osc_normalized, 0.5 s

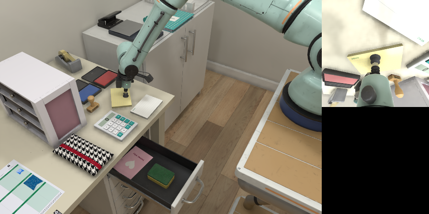R 905 -25 748, 10 10 -99, -69 72 0, 0. Camera 321 601 1458, 40 -62 -68, -84 -54 0

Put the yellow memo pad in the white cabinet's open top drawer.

[0.001, 0.000, 0.288, -0.071, 0.066, 0.002, 1.00]
